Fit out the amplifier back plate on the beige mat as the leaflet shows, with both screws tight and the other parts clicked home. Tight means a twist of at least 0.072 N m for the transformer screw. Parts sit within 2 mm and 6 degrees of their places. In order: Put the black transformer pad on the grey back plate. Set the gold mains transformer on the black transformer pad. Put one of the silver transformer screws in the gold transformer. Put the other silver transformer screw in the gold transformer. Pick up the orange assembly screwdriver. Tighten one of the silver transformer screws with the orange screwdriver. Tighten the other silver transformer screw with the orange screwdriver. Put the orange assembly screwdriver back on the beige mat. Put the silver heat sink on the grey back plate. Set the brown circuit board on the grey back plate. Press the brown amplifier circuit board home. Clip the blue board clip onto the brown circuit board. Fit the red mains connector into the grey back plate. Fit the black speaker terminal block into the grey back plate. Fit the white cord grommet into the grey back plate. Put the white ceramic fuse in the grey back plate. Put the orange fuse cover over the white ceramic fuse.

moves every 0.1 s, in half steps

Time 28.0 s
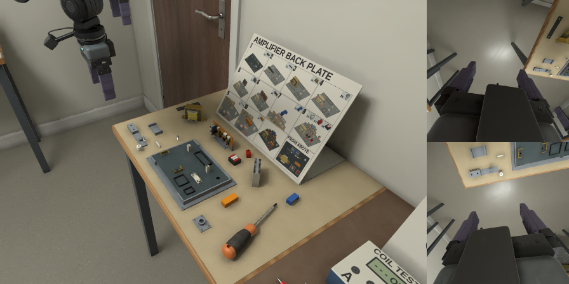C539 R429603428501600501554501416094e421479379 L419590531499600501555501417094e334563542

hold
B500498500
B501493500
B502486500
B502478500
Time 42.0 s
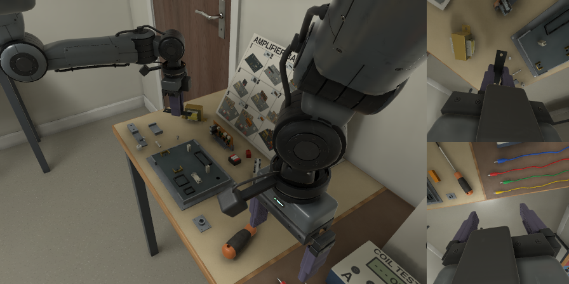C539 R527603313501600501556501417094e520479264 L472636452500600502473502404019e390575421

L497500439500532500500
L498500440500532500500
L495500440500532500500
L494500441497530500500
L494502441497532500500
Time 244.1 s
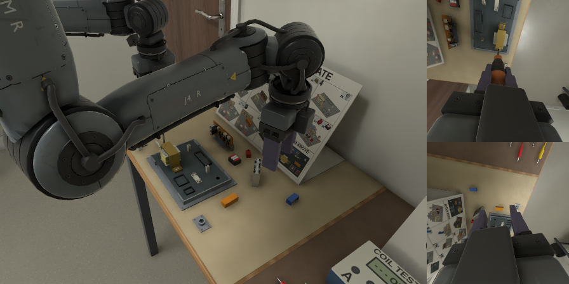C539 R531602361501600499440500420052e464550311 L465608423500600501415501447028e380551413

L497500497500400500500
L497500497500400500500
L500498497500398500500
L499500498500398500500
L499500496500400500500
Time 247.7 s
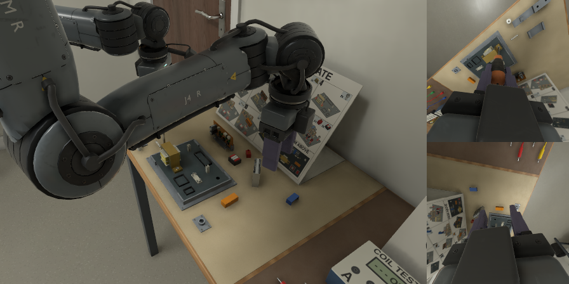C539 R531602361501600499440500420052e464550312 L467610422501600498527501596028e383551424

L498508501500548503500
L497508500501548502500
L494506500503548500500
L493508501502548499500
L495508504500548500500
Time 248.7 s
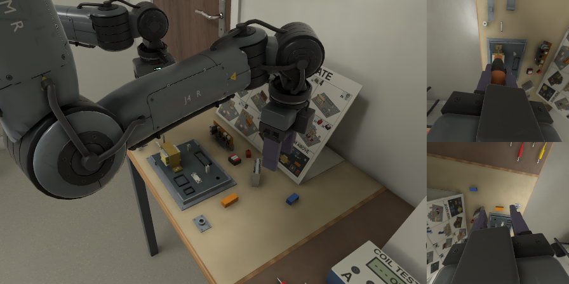C539 R531602361501600499440500420052e464550312 L467610422499600498593502538028e378551422

L498506501503548500500
L498508501503550500500
L497508503502550499500
L495506504502548499500
L498506504502546499500
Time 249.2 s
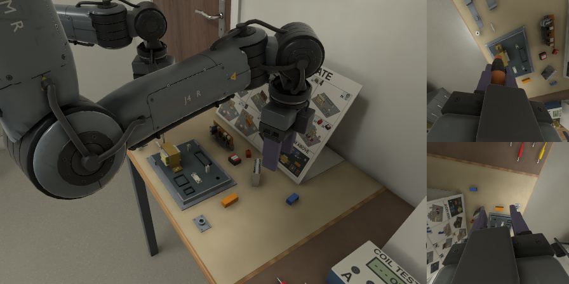C539 R531602361501600499440500420052e464550311 L466610421498600498600502498028e376550421

L498506504502534499500
L498508501503522497500
L500500500500496500500
hold
hold
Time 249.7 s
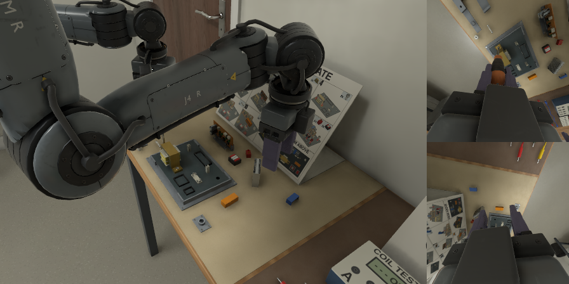C539 R531602361501600499440500420052e464550311 L466610421498600499598502482028e376550421

hold
hold
hold
L500506500
L500512500
L500516500
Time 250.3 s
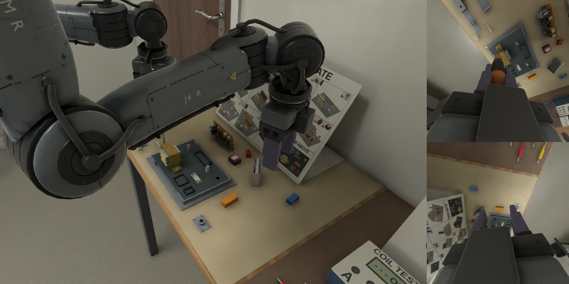C539 R531602361501600500440500420052e464550312 L466610421497600498598503482028e377550420

L500514500500502500500
L498512501499504498500
L496510498500508497500
L496510498500510497500
L498510501499510498500
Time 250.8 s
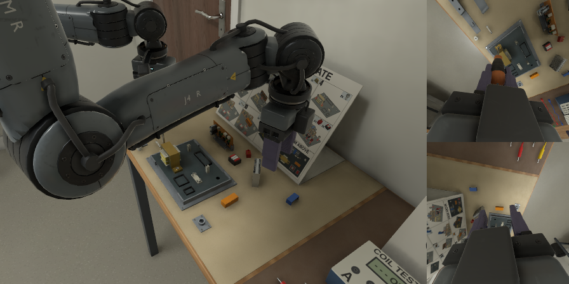C539 R531602361501600499440500420052e464550311 L466610421497600498597502476028e376550420

L500510500500506500500
L500510500500504500500
L499510498
L500500500500500500500
hold
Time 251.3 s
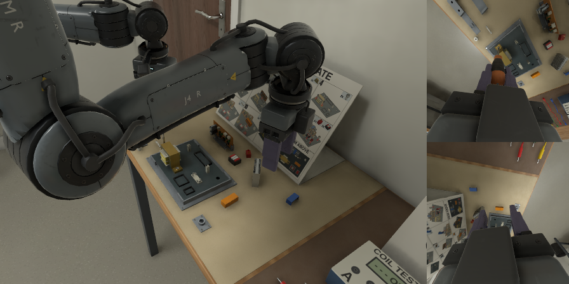C539 R531602361501600499440500420052e464550311 L466610421497600498597503474028e377551420

hold
hold
hold
hold
hold
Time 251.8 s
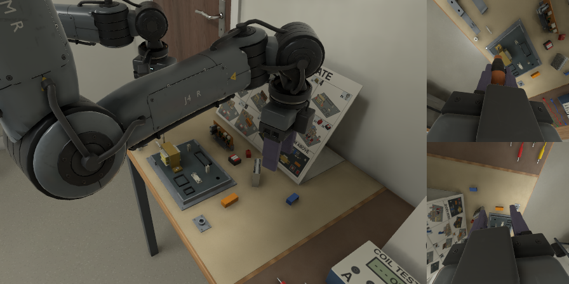C539 R531602361501600499440500420052e464550311 L466610421497600498597503474028e377550420

hold
Le497500487
hold
Le498500489
hold
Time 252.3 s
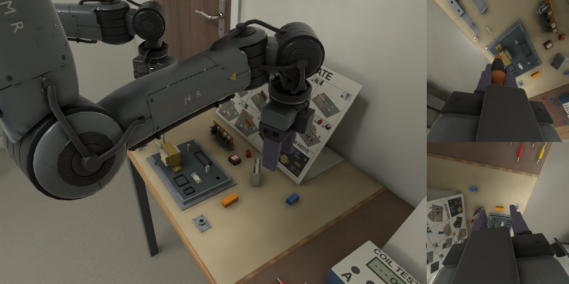C539 R531602361501600499440500420052e464550311 L466610421497600498597503474028e376550417

Le503500492
L500492500
L498474501500504500500
L500450503500512500500e501498477
L500434500502522499500
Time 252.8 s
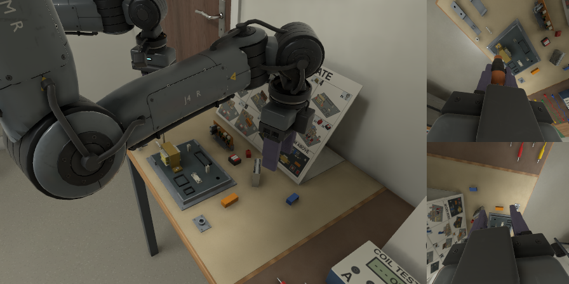C539 R531602361501600499440500420052e464550311 L466602422497600499595502468028e377550414

L499432498500524494500
L503444497499520490500
L509462489498514483500
L520480483496506477500
L524492476495502473500
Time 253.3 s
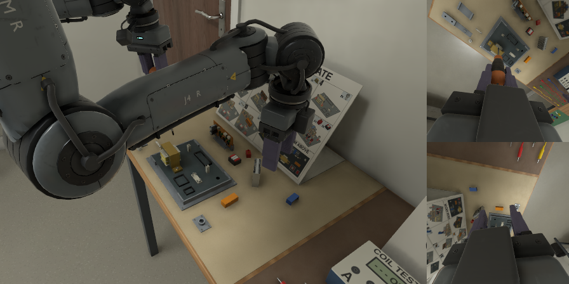C539 R531602361501600499440500420052e464550312 L469591419513599497589487455028e374549409

L527498476493500471500
L528500478493500471500
L530502476492500470500
L533504477492500470500
L533506474493500471500e473498542
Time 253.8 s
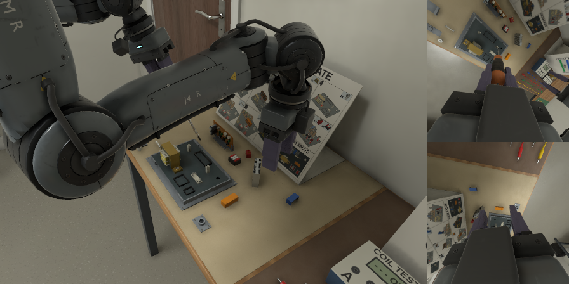C539 R531602361501600499440500420052e464550312 L477591412539591490581460457028e366548410

L533508474495500470500e475498554
L534512478493500471500e478496538
L533516474492500470500e485496519
L536516477492500470500e489498509
L537516475493500471500e497500500
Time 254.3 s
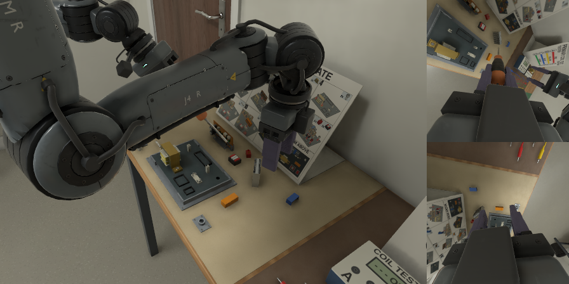C539 R531602361501600499440500420052e464550311 L487595405563576485567437460028e361547418

L537518470495498470500e503500495
L533516471492502473500
L523512480486508478500
L518508487481514482500
L515508487480516483500
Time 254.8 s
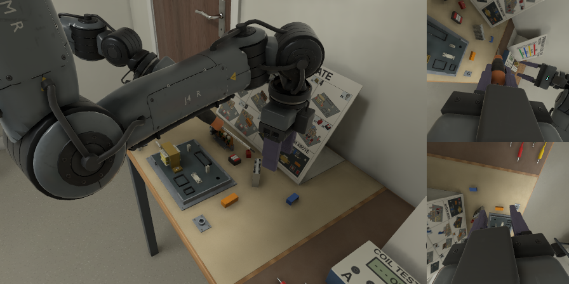C539 R531602361501600499440500420052e464550311 L494598399577558472548419465028e363548420

L515508484478516484500
L517512485478516484500
L518514484478516484500
L518512481478516484500
L520510480478516484500
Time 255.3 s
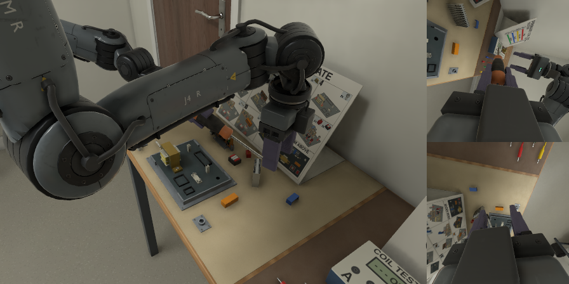C539 R531602361501600499440500420052e464550311 L499601394578537450530407478028e372550426

L524512482480518483500e559504534
L530512479482516486500e565502528
L539508471486510491500e566500509
L542502463492506494500
L539498469
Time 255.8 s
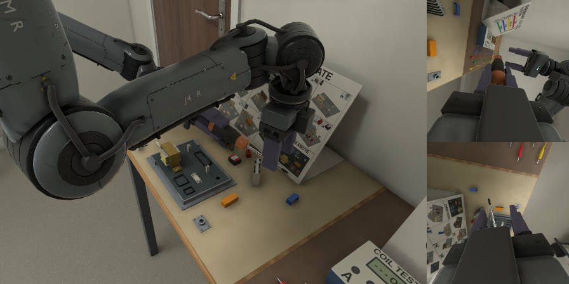C539 R531602361501600499440500420052e464550311 L508603387575522438519403487028e390550430

L530496479
hold
hold
hold
hold
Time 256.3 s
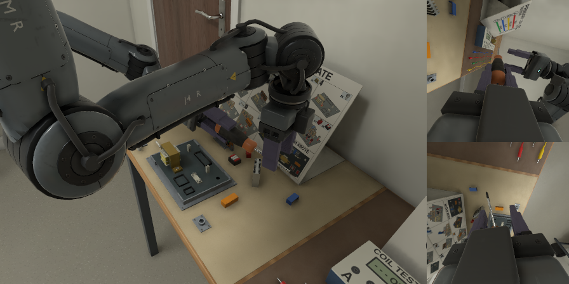C539 R531602361501600499440500420052e464550311 L511603385575523438519403487028e393550429

R496504511504500505500
R489510523508500512500
R483512536513500518500 L501498502
R480514541514500519500
R475514541513500515500
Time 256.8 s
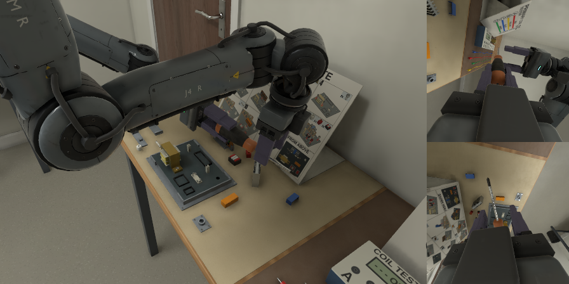C539 R527605370488599509440500420052e461551322 L511602385575523438519403487028e393550429

R469514538508500509500 L500500500
R465516533504500505500
R465514530
R461508529
R461500526
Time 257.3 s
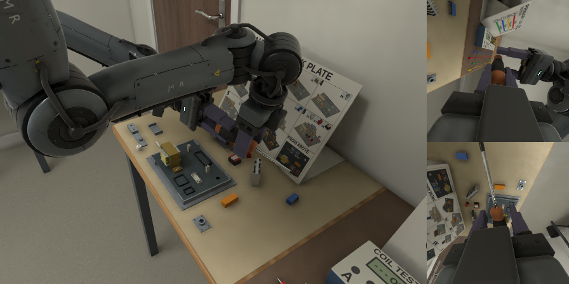C539 R518608378485598512440501420052e455550328 L511603385575523438519403487028e394550429

R469496522
R479496516
R489498509
hold
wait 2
R500500500500500500492
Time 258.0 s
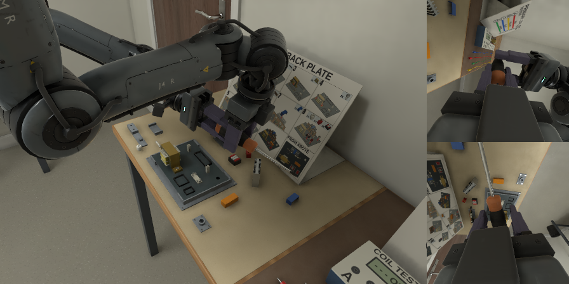C539 R513607381485598512440501420052e453550327 L511603385575523438519403487028e394550429

R503500500
hold
hold
hold
R500500500500500500492
